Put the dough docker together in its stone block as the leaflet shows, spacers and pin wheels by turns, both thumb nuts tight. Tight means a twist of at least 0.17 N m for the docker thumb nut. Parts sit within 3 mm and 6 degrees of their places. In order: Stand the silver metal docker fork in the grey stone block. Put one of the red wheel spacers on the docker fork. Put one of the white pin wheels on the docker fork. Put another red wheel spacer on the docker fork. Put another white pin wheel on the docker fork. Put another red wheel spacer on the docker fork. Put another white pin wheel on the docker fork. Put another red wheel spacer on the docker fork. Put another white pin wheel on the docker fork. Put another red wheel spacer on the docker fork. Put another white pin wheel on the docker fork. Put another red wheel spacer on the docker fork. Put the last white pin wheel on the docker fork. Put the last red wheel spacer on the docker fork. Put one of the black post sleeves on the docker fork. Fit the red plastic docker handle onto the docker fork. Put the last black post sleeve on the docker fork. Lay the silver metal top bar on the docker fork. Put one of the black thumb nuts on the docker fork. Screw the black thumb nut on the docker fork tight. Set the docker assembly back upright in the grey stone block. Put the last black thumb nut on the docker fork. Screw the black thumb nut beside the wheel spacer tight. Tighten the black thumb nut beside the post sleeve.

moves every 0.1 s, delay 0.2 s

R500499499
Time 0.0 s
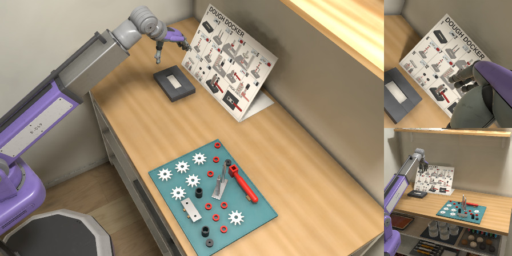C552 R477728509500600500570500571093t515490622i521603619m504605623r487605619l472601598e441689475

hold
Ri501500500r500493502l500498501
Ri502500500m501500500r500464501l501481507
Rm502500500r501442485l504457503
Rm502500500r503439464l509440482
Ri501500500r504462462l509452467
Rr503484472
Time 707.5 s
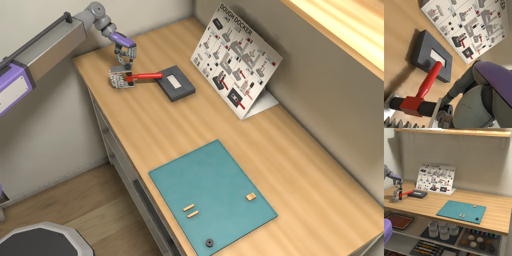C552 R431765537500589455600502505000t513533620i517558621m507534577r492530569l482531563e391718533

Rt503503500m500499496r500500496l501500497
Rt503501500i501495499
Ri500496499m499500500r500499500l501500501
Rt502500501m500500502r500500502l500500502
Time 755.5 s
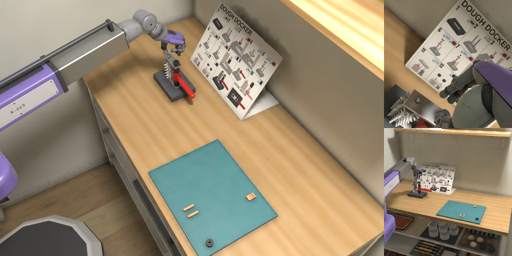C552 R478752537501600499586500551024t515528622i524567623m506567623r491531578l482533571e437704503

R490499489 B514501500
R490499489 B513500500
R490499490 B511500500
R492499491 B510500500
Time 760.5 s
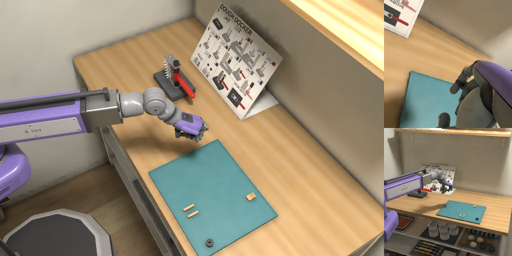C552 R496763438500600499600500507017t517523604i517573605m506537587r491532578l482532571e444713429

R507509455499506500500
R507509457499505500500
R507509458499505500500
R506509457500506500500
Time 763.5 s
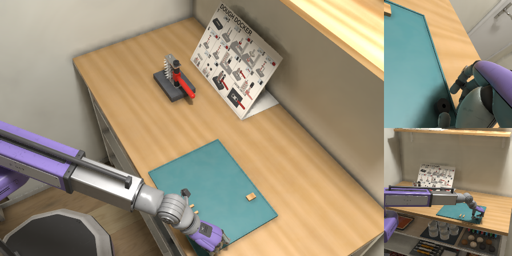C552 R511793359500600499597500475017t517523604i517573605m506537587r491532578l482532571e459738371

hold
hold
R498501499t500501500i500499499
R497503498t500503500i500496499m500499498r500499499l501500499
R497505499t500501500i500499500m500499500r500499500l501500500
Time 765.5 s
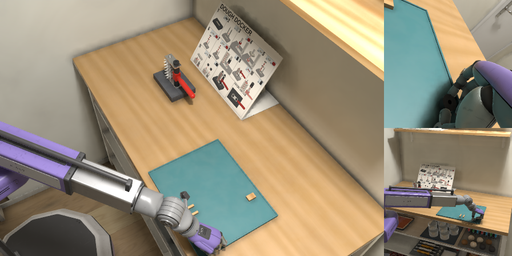C552 R510797359500600499597500475007t517528604i518565605m506536587r491531578l482532571e459742370

Rt500504499i500496498m500498496r500499496l502499496
Ri500495498m500498496r500499496l501499496
Rm500498496r500499496l501499496
Ri501495498m500499496r500499496l501499497
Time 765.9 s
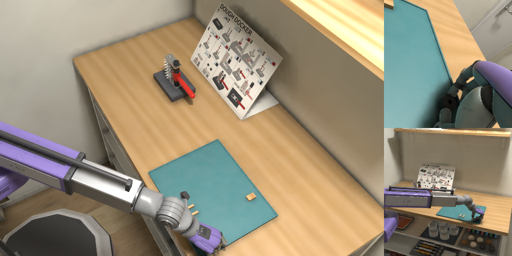C552 R510797359500600499597500475005t518529604i518564605m506534583r491530575l483531567e459742370

Rm500499496r500499496l501500497
hold
Rm500500497r500500496
Rm500500497l500501499
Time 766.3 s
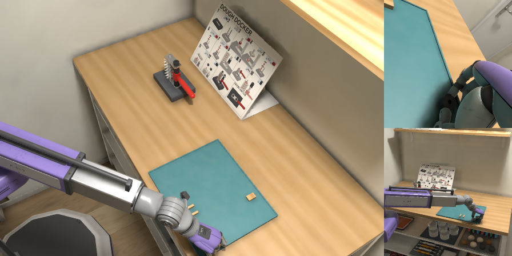C552 R510797359500600499597500475004t518529604i518564605m507532577r492529570l484530562e459742370

hold
Rm500500497r500500497l500501499
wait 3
Rr500501498
hold
hold
R500496500
R500494500
R500492500
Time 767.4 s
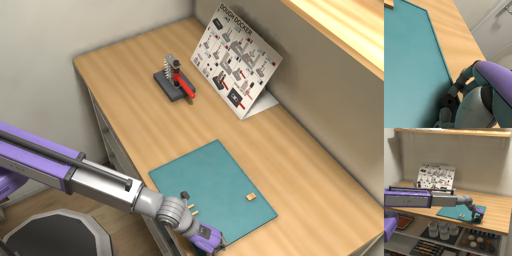C552 R510797359500600499597500475004t518530604i518564605m507532572r492530566l483531559e459742370

R499491500
R499491500
R500491500
R500491500
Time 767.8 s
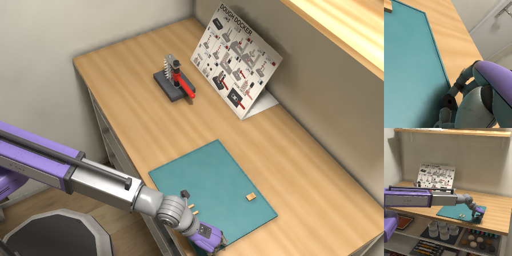C552 R510794359500600499597500475004t518530604i518564605m507532572r492530566l483531559e459740370

R499492501
R499495501
hold
hold
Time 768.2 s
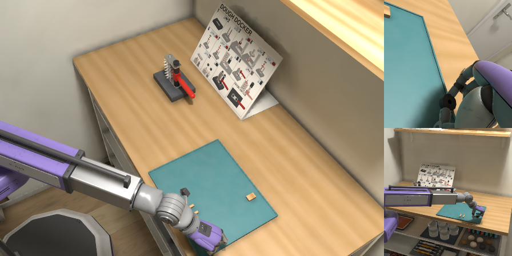C552 R510791359500600499597500475004t518530604i518564605m507532572r492530566l483531559e458737370

R499494503500499500500
R498488506500498500500
R497483511500497500500
R496482515500496500500
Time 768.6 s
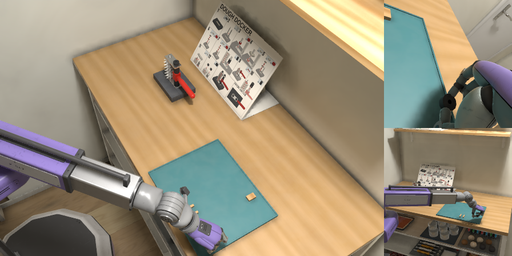C552 R510789359500600499597500476004t518530604i518564605m507532572r492530566l483531559e458736371

R495485523500496500500
R494488531500495500500
R492491539500494500500
R490492544500494501500
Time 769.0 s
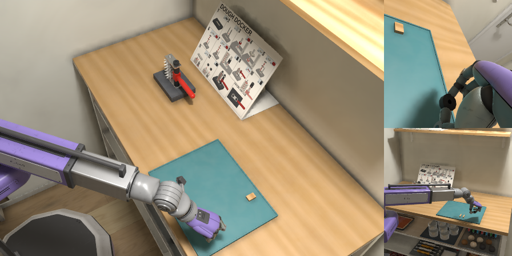C552 R508783367500600499598500481004t518530604i518564605m507532572r492530566l483531559e457731375

R488492547501494501500
R488492548501494500500
R489492550501493500500
R489492549500493500500
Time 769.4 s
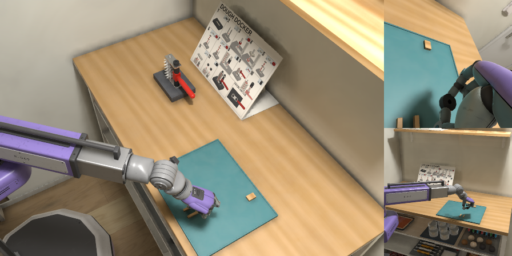C552 R504780384499600499599500490004t518530604i518564605m507532572r492530566l483531559e452728387

R489491549500493500500
R489489549501493500500
R490489548501494501500
R490490548501494501500
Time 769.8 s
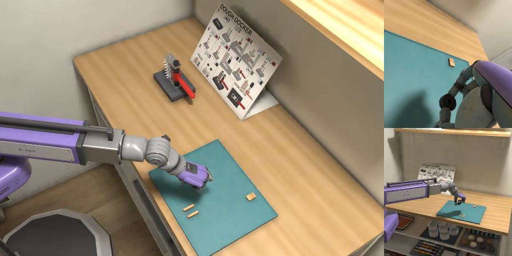C552 R499776404500600498600500499004t518530604i518564605m507532572r492530566l483531559e447725402

R490491548501493501500
R490491548501493500500
R490490549501493500500
R489491549500493500500
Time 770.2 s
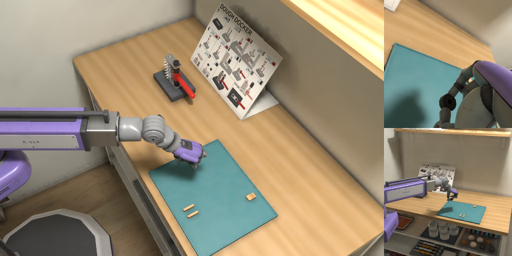C552 R495773424499600498600501508004t518530604i518564605m507532572r492530566l483531559e443721416

R489491550500493500500
R490491549501494500500
R490490548501493501500
R489490548501493501500
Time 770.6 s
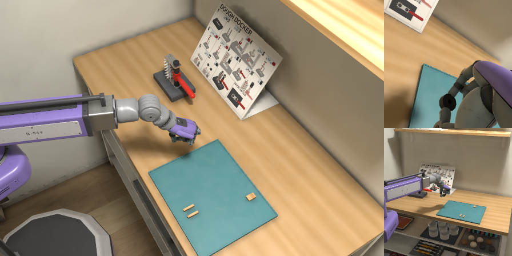C552 R490769444499600498598501517004t518530604i518564605m507532572r492530566l483531559e439719430

R489491548501493500500
R490492548501494500500
R490491549501493500500
R490490549501493501500
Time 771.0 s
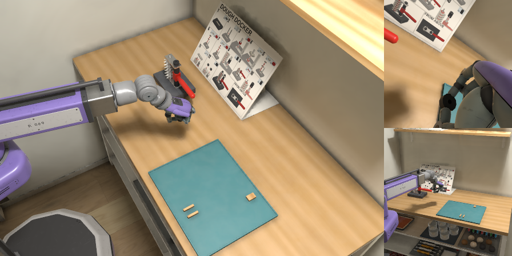C552 R486766464499600498596501527004t518530604i518564605m507532572r492530566l483531559e437716444

R489490548501493501500
R488490548501494500500
R487491548500494500500
R488491548500493500500
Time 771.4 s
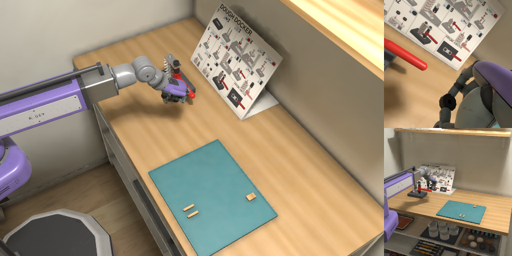C552 R481762484499600498594502535004t518530604i518564605m507532572r492530566l483531559e435712458

R489492547501493500500
R490492546501493500500
R490492544501494501500
R491492541501495501500
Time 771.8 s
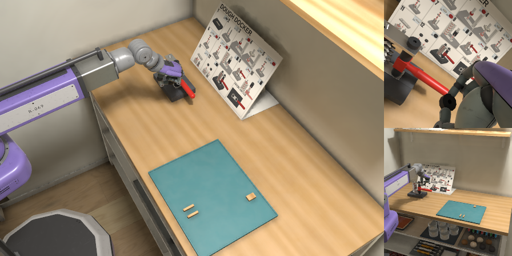C552 R476759503499600498590502544004t518530604i518564605m507532572r492530566l483531559e432710473

R494494536501496500500
R497496533501497500500
R500498531
R502498530
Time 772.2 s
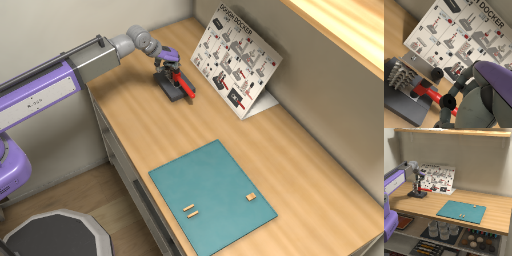C552 R473756520499600498587502550004t518530604i518564605m507532572r492530566l483531559e431707487

R502499529
R502499529
R502499527
R503500525
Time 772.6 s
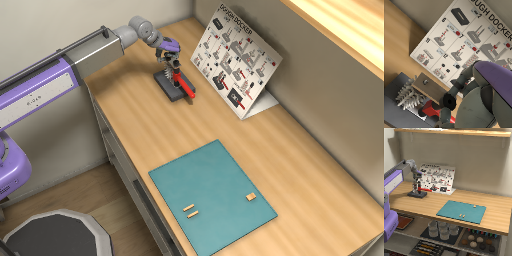C552 R473756533498600498586503550004t518530604i518564605m507532572r492530566l483531559e433707498

R502501520
R501502514
R500504508t499503498i500496499
R500505503
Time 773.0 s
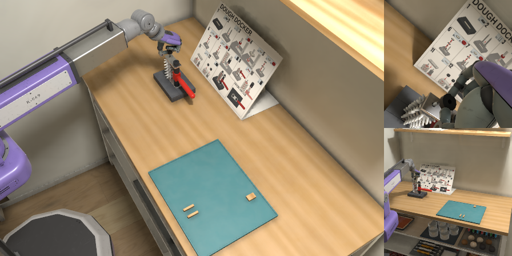C552 R474757542498600498586502550004t518530604i518564605m507532572r492530566l483531559e435707508

R500504500
hold
hold
hold
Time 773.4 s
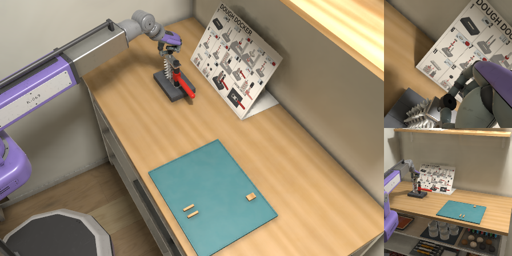C552 R474759544498600498586502550004t517530604i518565605m507532572r492530566l483531559e435709510

hold
R500498498
R500498497
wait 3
R499500498501500499500
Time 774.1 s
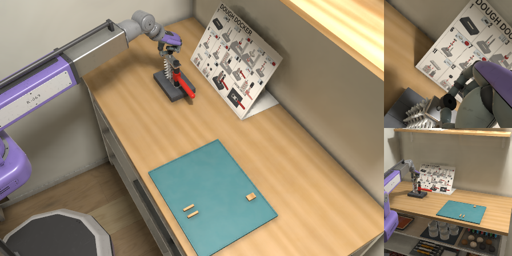C552 R475758544498600499586502550004t517530604i518565605m507532572r492530566l483531559e435709509

R499501497502500499500
R499501497502500499500
R499500498502500499500
R499500498
R499499498501500500500
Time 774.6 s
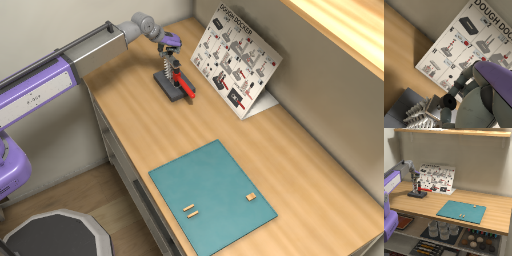C552 R474759543499600500586500550003t517530604i518565605m507532572r492530566l483531559e434710508

R499499499
hold
hold
R500499499
